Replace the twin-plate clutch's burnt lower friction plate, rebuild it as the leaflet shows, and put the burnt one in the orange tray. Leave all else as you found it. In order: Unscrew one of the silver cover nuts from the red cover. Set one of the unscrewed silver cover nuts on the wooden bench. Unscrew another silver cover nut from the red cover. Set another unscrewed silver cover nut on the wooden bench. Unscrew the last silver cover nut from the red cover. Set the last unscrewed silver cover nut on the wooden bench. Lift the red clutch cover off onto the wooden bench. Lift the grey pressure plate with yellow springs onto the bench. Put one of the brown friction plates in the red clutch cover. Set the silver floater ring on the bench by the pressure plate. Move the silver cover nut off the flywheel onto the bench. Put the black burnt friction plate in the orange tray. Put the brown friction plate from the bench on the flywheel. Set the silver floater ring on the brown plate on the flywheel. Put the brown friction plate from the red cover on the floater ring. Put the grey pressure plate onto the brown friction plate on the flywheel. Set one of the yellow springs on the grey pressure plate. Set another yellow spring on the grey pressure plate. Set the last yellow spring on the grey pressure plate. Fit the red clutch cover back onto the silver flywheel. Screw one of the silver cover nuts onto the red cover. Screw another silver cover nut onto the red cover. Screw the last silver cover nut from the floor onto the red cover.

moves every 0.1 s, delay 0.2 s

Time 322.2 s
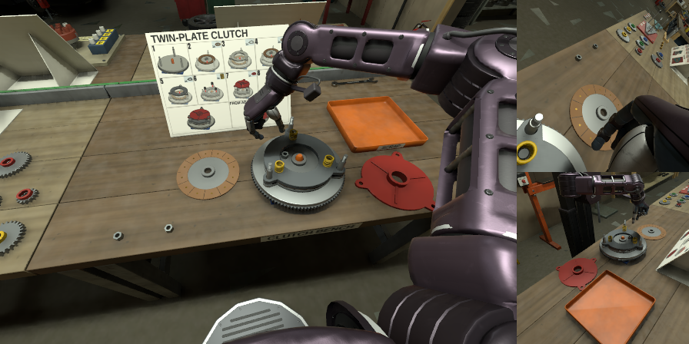C551 R500583346514599502402514484038t508490603i517544602m505536566r492534555l482533550e569531312 E487552

R498504499t499491496i500492496m500498505
R497513499i500493496m500498505
R496521499m500498505
R496524499m500499505
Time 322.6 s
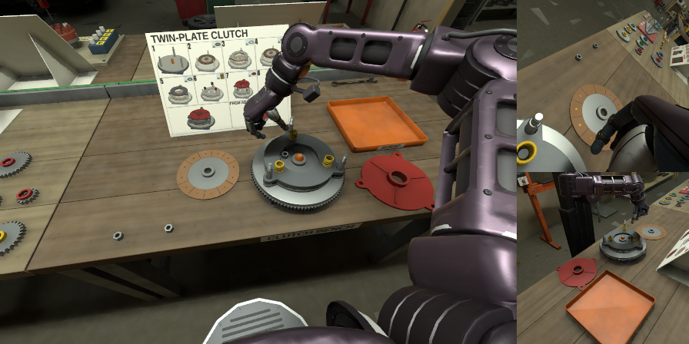C551 R499584346514599502402514484043t506481599i517538599m505534569r492534555l482533550e569531313 E487552

R496518498m500499506
R498509498m500499506
Rm500500506
Rm500500506
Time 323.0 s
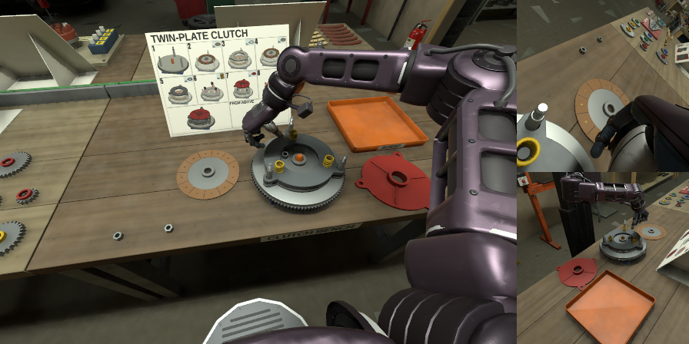C551 R498593346514599502402514484041t506480599i517535597m505532578r492534555l482533550e568536314 E487552

Rm500501506
Ri500503503m500501506
Rm500502506
Rm499502506
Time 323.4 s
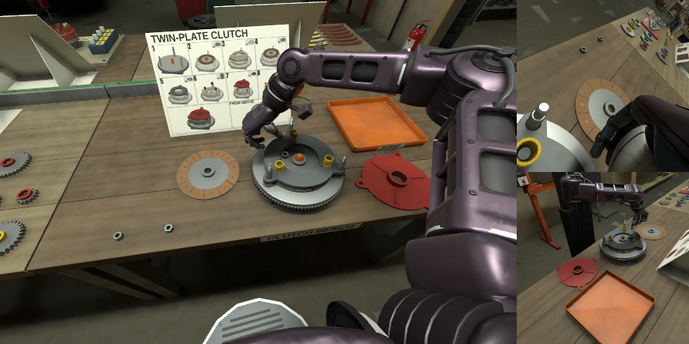C551 R498593346514599502402514484042t506479598i517535597m505532585r492534555l482533550e568536314 E487552

Rm499502506
Rm500502506
Rm500503506
hold
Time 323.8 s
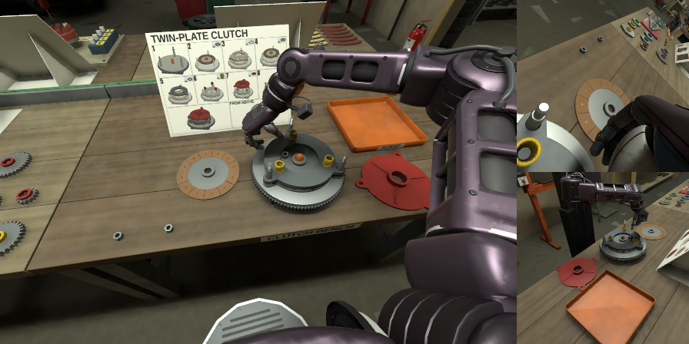C551 R498593346514599502402514484045t506479598i517537600m504535594r492534555l482533550e568536314 E487552

hold
hold
hold
Rt500496497i501513505m499512508
